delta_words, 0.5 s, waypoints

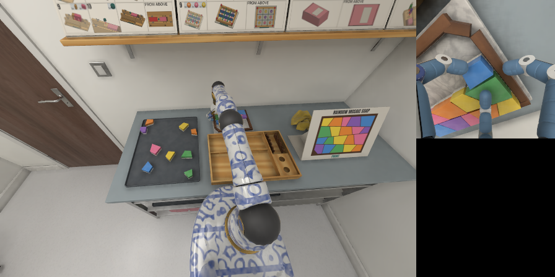R 64 698 696, 3 100 -2, -49 4 87, 49, tips 0 -33 134, 28 17 134, -28 16 134. Base. Camera 744, 0 79 61, 100 0 0

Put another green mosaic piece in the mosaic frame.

R left 5 up 21 near 13 cw 2 open 1t500500500i501500500m500500500 B500500500
